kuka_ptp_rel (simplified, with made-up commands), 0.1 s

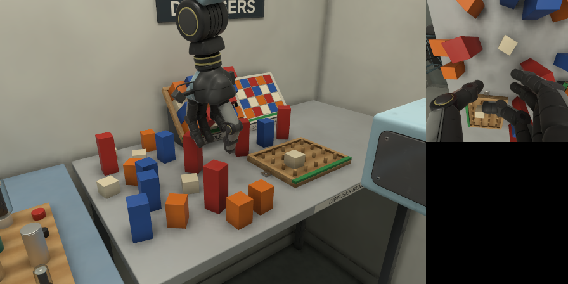R joints -24 38 -11 118 1 27 12, 604 116 987, -2 -12 -99, 100 5 -2, 56, tips 0 -41 176, 30 36 178, 0 38 178, -30 -17 149. Torso joints 655. Base. Camera 22 512 1286, 77 -50 -40, -55 -83 -2

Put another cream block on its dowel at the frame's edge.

PTP_REL {A1 -1.46, A2 0.31, A3 -0.75, A4 -1.00, A5 1.33, A6 1.12, A7 3.40}
GRIP(55.8)
